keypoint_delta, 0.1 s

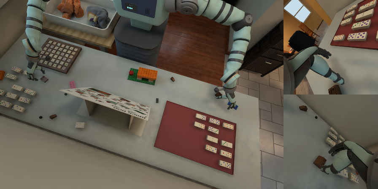R -596 806 451, 0 100 0, -54 0 -84, 46, tips 12 10 104, 18 68 105, 4 69 105. L 570 802 295, -1 100 1, -67 -1 74, 78, tips 13 6 105, 18 -85 105, 3 -85 105. Base. Camera 1597, 6 92 39, 100 -6 0

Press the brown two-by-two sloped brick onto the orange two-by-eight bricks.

R500500500502500504498500496t500500500i500500500m500500500 L544507501500501489505499506t500499500i500500500m500501500
